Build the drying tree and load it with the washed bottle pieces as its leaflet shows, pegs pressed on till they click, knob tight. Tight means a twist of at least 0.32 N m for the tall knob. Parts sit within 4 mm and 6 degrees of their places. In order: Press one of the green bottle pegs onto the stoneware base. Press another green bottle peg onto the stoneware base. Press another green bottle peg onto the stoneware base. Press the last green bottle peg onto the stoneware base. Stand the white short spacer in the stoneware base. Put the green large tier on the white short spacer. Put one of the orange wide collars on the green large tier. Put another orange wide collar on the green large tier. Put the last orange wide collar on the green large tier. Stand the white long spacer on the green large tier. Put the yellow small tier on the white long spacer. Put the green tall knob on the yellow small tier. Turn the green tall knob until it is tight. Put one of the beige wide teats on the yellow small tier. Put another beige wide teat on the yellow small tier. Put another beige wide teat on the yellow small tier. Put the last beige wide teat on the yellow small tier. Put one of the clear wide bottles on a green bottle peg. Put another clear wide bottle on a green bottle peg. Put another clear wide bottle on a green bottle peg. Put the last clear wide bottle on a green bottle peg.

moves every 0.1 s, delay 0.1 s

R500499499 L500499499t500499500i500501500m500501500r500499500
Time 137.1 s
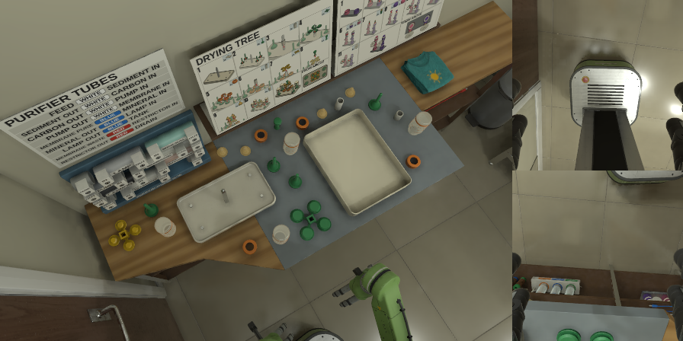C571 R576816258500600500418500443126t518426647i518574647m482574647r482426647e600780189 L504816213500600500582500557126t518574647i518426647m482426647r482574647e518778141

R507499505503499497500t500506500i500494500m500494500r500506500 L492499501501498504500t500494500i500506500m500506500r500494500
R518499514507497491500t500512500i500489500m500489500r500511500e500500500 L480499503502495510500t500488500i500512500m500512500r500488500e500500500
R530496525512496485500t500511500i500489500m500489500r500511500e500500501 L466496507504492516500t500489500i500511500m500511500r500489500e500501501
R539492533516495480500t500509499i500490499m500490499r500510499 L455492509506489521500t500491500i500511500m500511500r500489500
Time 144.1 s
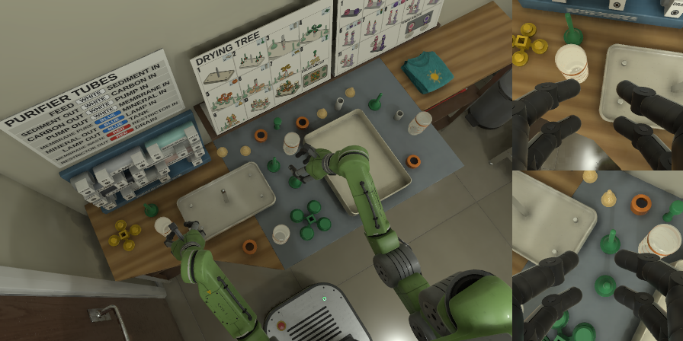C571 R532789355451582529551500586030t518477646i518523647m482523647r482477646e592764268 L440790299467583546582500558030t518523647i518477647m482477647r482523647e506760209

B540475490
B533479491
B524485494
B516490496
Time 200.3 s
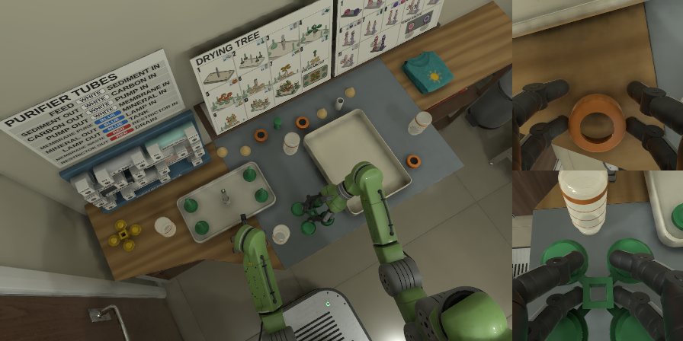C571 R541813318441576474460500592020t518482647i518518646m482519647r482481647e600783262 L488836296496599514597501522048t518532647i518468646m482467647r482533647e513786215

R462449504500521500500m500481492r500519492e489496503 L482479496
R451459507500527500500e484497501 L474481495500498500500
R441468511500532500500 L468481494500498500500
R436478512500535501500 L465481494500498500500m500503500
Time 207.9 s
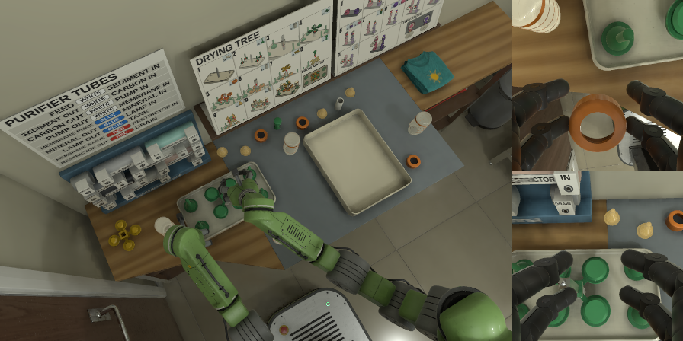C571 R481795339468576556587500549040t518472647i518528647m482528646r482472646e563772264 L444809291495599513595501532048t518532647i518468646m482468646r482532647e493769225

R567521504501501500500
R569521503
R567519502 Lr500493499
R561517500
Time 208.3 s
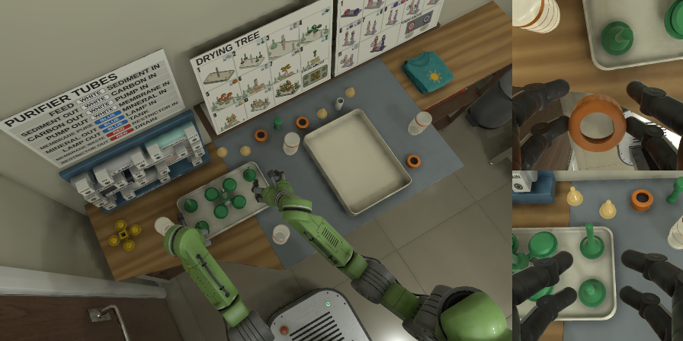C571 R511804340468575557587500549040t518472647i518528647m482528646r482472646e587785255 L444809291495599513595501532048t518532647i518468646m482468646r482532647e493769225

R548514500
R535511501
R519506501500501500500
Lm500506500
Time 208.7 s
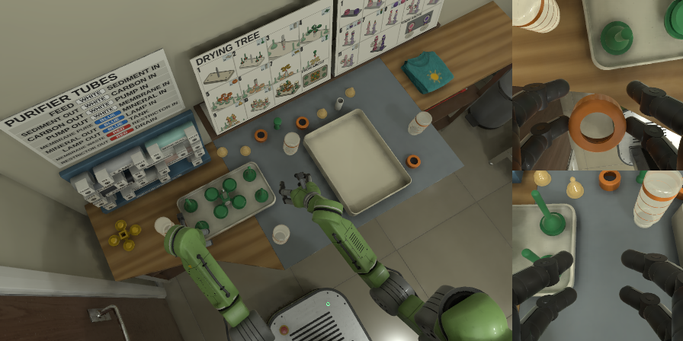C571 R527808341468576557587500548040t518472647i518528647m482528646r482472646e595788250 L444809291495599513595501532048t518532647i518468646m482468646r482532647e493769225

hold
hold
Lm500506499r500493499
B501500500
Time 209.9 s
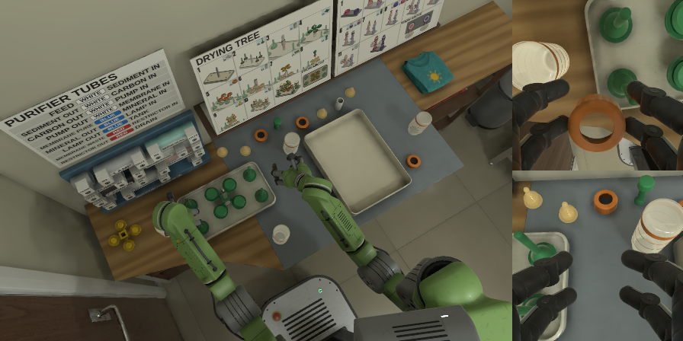C571 R519810360469576557588500548040t518472647i518528647m482528646r482472646e586788268 L434810310495599512595501532048t518532647i518468646m482468646r482532647e482769243

B539500500
B529501500
B518501500
hold
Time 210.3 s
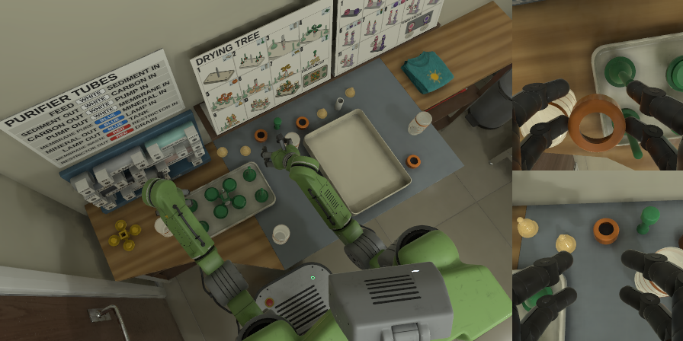C571 R511809375469576557588500548040t518472647i518528647m482528646r482472646e578788282 L426810325495599512595501532048t518532647i518468646m482468646r482532647e475769257

L502497496501499500500
hold
L501499499500500500500
L500501502
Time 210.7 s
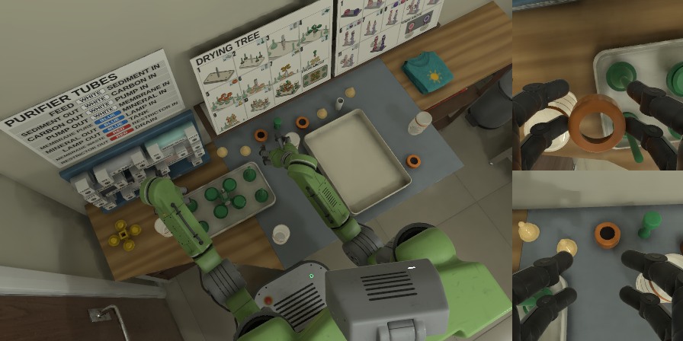C571 R510809375469575558588500548040t518472647i518528647m482528646r482472646e577788284 L426809325495599513595500533048t518532647i518468646m482468646r482532647e474769259

hold
hold
hold
hold
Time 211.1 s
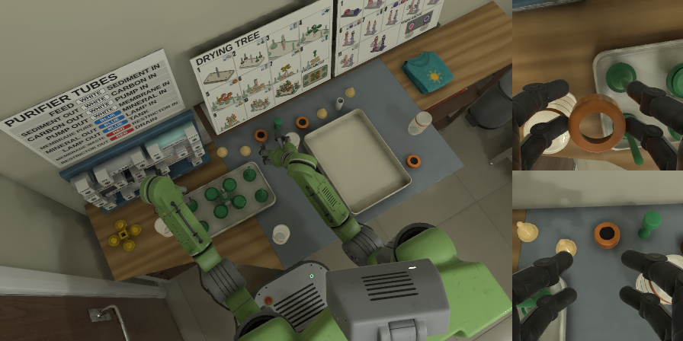C571 R510810376469576557588500548040t518472647i518528647m482528646r482472646e577788284 L425809326495599512595500532048t518532647i518468646m482468646r482532647e474769259

Lr500494499
Lm500508499
hold
R502498501t500497500i500503500m500503500r500497500 L502499501
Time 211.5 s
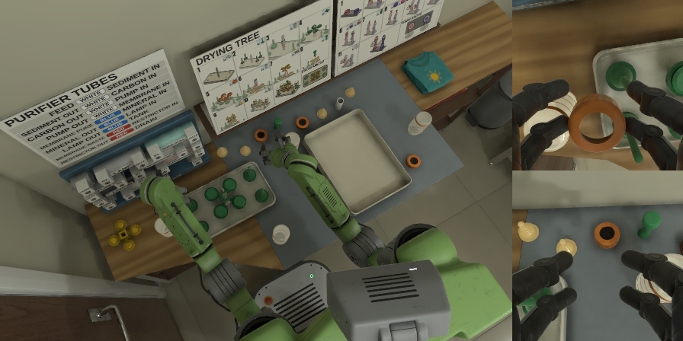C571 R510809375469576558588500548040t518472647i518528647m482528646r482472646e577788284 L425809325495599513595501532048t518532647i518468646m482468646r482532647e474769259

R508487503t500491500i500509500m500509500r500491500 L513495506500502500500
R517477507t500488500i500512500m500512500r500488500e500496505 L526489512500504500500
R532483515e504502505 L540482521500506500500
R546496521501500500500t500496500e509506503 L548476527500507500500
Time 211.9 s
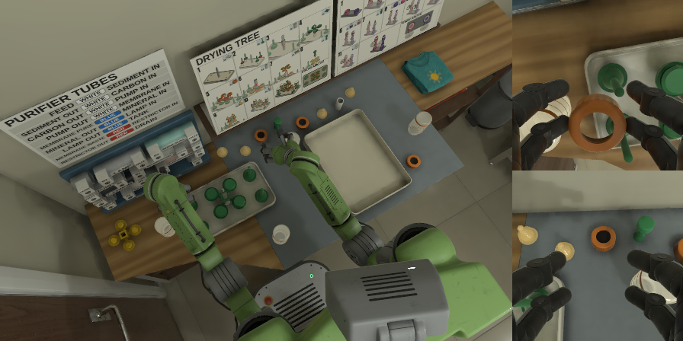C571 R513805377469575558588500548056t518464647i518536647m482535646r482465646e577787285 L430807328496599513595500530048t518532647i518468646m482468646r482532647e476768260

R556504524e513506500 L553474531500507500500e515486518
R562505523501501500500e514504498 L555474531500508500500e516487519
R564504519e514504498 L555476529500508499500e517487519
R560504516 L553478527500508499500
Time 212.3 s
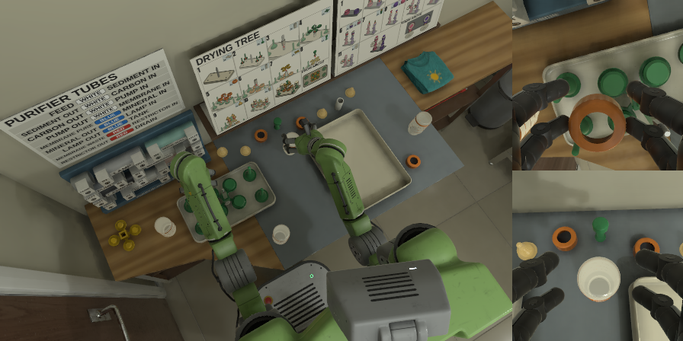C571 R534805386468575558588500548065t518460647i518540647m482540646r482460646e582789285 L451798340496599513598501520048t518532647i518468646m482468647r482532647e482763266

R542512524 L545485523501507499500
R519521536501501500500 L534496519501505500500
R495525547 L520517511
R479526552 L509536504500501499500
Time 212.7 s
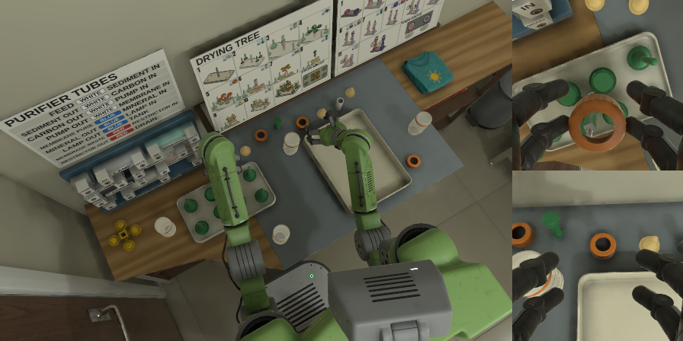C571 R552809397468574559588500547065t518460647i518540647m482540646r482460646e585790289 L470792350498599514599501510048t518532647i518468646m482468647r482532647e489758272

R472527548 L503550500
R474530540501500500500 L501553499m500507500
R482530523 L500547497
R491526509 L499534497m500507499
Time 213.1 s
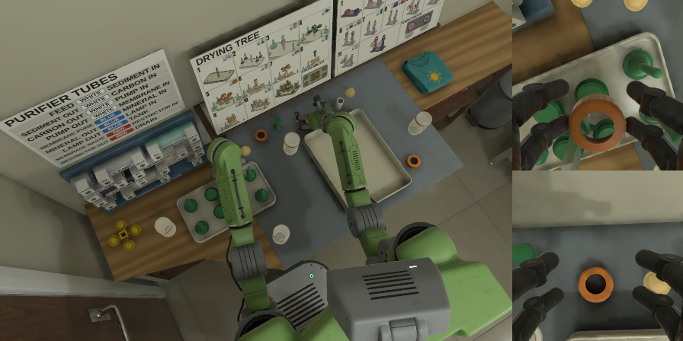C571 R544822417469575558588500547065t518460647i518540647m482540646r482460646e580789306 L472810352499599513600500509048t518532647i518468646m482468647r482532647e490768271

R496516500 L499518497
hold
Lr500493498
hold
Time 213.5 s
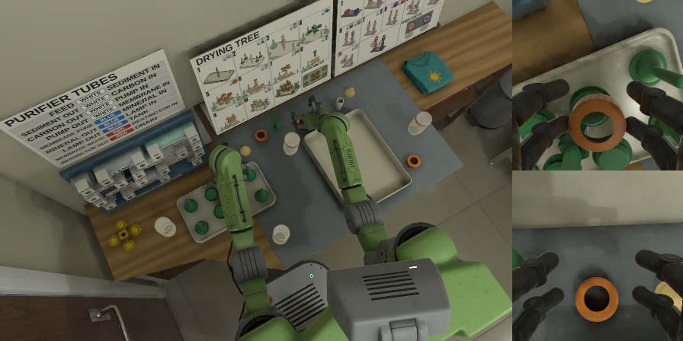C571 R542829419468574559588500547065t518460647i518540647m482540646r482460646e579791308 L472819351499599514600500509048t518532647i518468646m482468647r482532647e490773269

hold
Lr500493499
Lm500507498
L500499498
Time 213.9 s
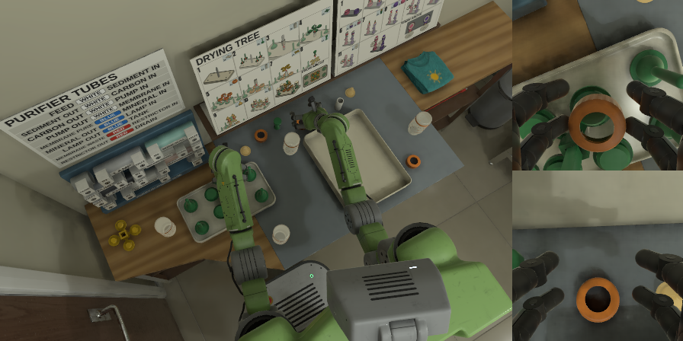C571 R541829420468574559588500547065t518460647i518540647m482540646r482460646e579791308 L472819352499599514600500509048t518532647i518468646m482468647r482532646e490773269

hold
Lm500506498
hold
hold
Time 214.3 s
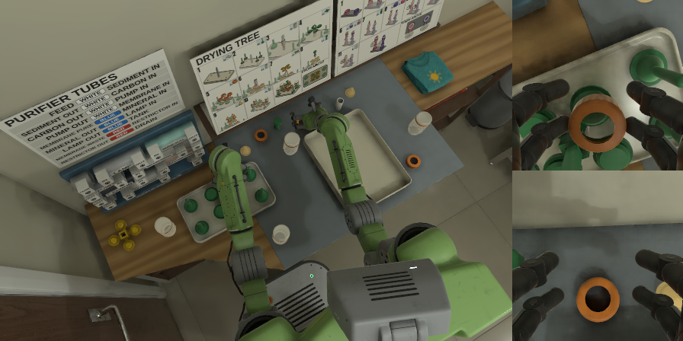C571 R541829419468574559588500547065t518460647i518540647m482540646r482460646e579791308 L472819351499599514600500509048t518532647i518468646m482468646r482532646e490773269

R501506499 L497504499
R502514499 L494509499m500506499
R502521498 L494511499r500493500
R501523498 L497510499
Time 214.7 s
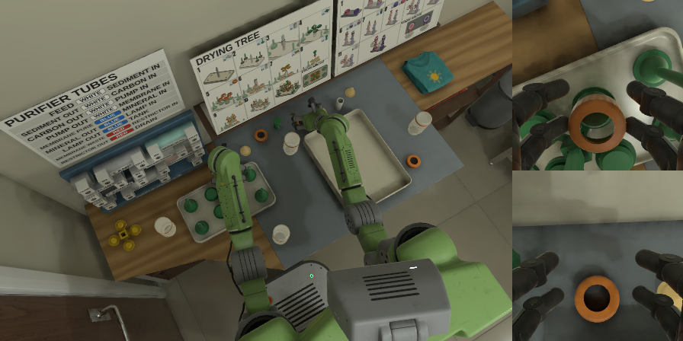C571 R542832420468574559588500547065t518460647i518540647m482540646r482460646e580792307 L471821351499599513600500509048t518532647i518468646m482468646r482532646e490774270

R500520498 L500510499m500506500
R500514498 L500510499
R500507498 L500506498r500493499
Lm500507499
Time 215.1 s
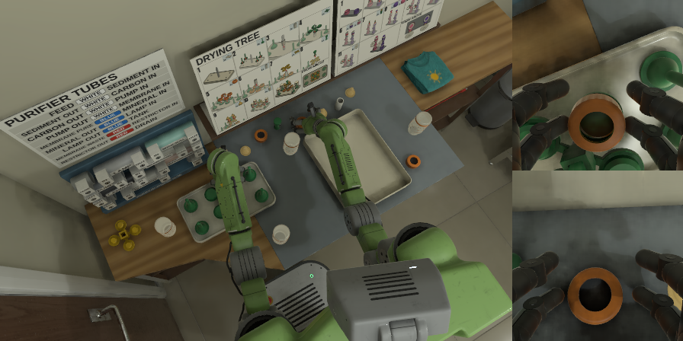C571 R542840419468574559588500547065t518460647i518540647m482540646r482460646e580794307 L470826352499599513600500509048t518532647i518468646m482468647r482532647e490776269

hold
Lr500493498
hold
hold
